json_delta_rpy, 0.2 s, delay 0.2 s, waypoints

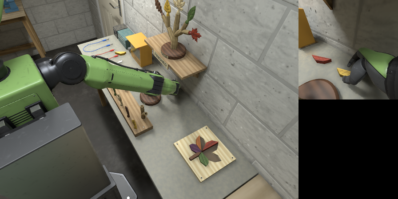R 179 -728 42, 46 9 -88, 18 -98 0, 21, tips 15 22 124, 15 72 126, 6 43 74, -10 41 66. Base. Camera -455 -97 986, 51 -38 -77, -60 -80 0

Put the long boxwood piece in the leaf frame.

{"arm": {"position": {"x": 0.0, "y": 0.0, "z": -20.0}, "rotation": {"roll": 0.1, "pitch": -0.8, "yaw": -0.1}, "thumb": {"thumb_x": 0.1, "thumb_y": -0.2, "thumb_z": 0.0}, "index": {"index_x": -0.1, "index_y": -0.1, "index_z": -0.8}, "middle": {"middle_x": -0.3, "middle_y": 0.0, "middle_z": -0.5}, "ring": {"ring_x": 0.0, "ring_y": 0.0, "ring_z": 0.1}}}
